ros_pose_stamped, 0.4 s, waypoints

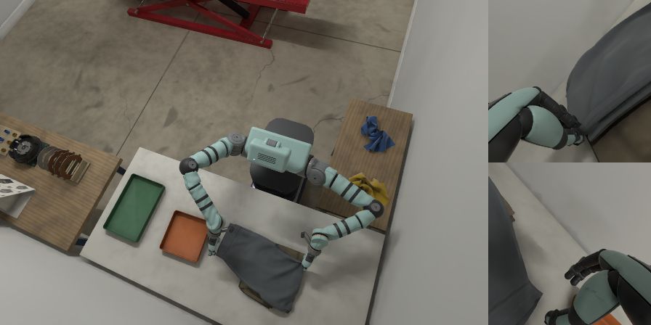R 653 -130 113, 5 0 -100, 100 0 5, 48, tips 13 9 104, 17 70 106, 4 70 106. L 572 313 60, 28 -2 -96, -96 7 -28, 0, tips 12 -32 105, 18 -41 105, 4 -40 104. Base. Camera 638 178 1580, -30 -22 -93, -37 92 -10
right_pose: {position: {x: 0.6534, y: -0.1301, z: 0.1127}, orientation: {x: 0.708, y: 0.705, z: 0.019, w: 0.018}}
right_gripper: {position: 0.0484}
right_thumb: {thumb_x: 0.0127, thumb_y: 0.0088, thumb_z: 0.1043}
right_index: {index_x: 0.0173, index_y: 0.0699, index_z: 0.1056}
right_middle: {middle_x: 0.0038, middle_y: 0.0699, middle_z: 0.1057}
left_pose: {position: {x: 0.5717, y: 0.3126, z: 0.0599}, orientation: {x: -0.676, y: 0.724, z: -0.103, w: 0.095}}
left_gripper: {position: 0.0000}
left_thumb: {thumb_x: 0.0116, thumb_y: -0.0319, thumb_z: 0.1054}
left_index: {index_x: 0.0183, index_y: -0.0410, index_z: 0.1052}
left_middle: {middle_x: 0.0037, middle_y: -0.0401, middle_z: 0.1042}
base: {forward: 0.0000, left: 0.0000, turn_left: 0.000}

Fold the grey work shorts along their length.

right_pose: {position: {x: 0.6532, y: -0.1301, z: 0.1128}, orientation: {x: 0.708, y: 0.705, z: 0.019, w: 0.019}}
right_gripper: {position: 0.0481}
right_thumb: {thumb_x: 0.0126, thumb_y: 0.0091, thumb_z: 0.1043}
right_index: {index_x: 0.0173, index_y: 0.0700, index_z: 0.1056}
right_middle: {middle_x: 0.0039, middle_y: 0.0699, middle_z: 0.1056}
left_pose: {position: {x: 0.5643, y: 0.3086, z: 0.0598}, orientation: {x: -0.670, y: 0.726, z: -0.115, w: 0.106}}
left_thumb: {thumb_x: 0.0174, thumb_y: -0.0696, thumb_z: 0.0838}
left_index: {index_x: 0.0143, index_y: -0.0172, index_z: 0.0908}
left_middle: {middle_x: 0.0043, middle_y: -0.0303, middle_z: 0.0980}
